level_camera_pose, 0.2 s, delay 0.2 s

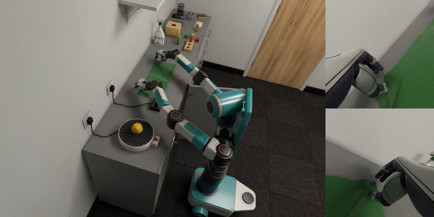R 63 1192 1691, -26 93 26, -65 -37 66, 30, tips 15 25 122, 24 70 123, 7 70 123, -9 32 79, -19 33 70. L -69 1196 1296, -27 93 25, 69 37 -63, 31, tips 15 -25 122, 21 -70 123, 4 -71 123, -12 -70 120, -28 -72 108. Camera 2086, 6 74 67, 100 -9 0
R516798673474593526435463566030t500500500i500500500m500500500r500500500l500500500 L483799574473593525569537437031t500500500i500500500m500500500r500500500l500500500

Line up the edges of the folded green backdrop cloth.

R517792672475593526436464568030m500500499 L484792574474593525567537436030
